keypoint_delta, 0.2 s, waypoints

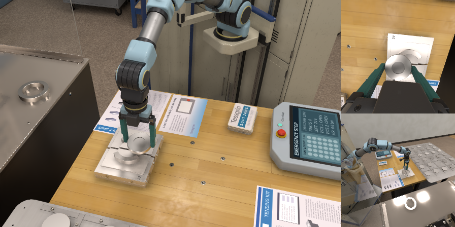R -100 746 707, 0 100 0, -97 0 25, 75. Camera 847, 0 67 74, 100 1 0

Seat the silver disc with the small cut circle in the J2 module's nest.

R473508516489500505510500499
